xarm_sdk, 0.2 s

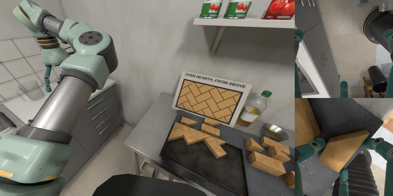R 175 -585 81, 8 -3 -100, -94 34 -9, 74, tips 0 -45 147, 39 23 147, -39 22 146. L 485 433 379, 0 0 -100, 0 -100 0, 142, tips 0 82 147, 71 -41 147, -71 -41 147. Base. Camera 109 10 627, 77 11 -63, 14 -99 0
right.set_servo_cartesian([175.5, -585.0, 81.3, -174.9, 0.2, -110.0])
right.set_gripper_position(443)
right.move_thumb(0.0, -45.0, 146.9)
right.move_index(39.4, 22.7, 146.7)
right.move_middle(-38.9, 22.2, 146.5)
left.set_servo_cartesian([485.0, 433.1, 379.5, -180.0, 0.1, 0.0])
left.set_gripper_position(850)
left.move_thumb(0.0, 82.0, 146.6)
left.move_index(71.1, -41.0, 146.5)
left.move_middle(-71.1, -41.1, 146.5)
base.move(0.0, 0.0, 0.0)

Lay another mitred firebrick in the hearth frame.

right.set_servo_cartesian([175.5, -585.2, 81.5, -175.0, 0.2, -110.0])
right.set_gripper_position(389)
right.move_thumb(0.0, -40.0, 146.9)
right.move_index(35.3, 20.7, 146.7)
right.move_middle(-34.9, 20.2, 146.5)
left.set_servo_cartesian([484.9, 433.1, 379.6, -180.0, 0.1, 0.0])
base.move(0.0, 0.1, 0.0)
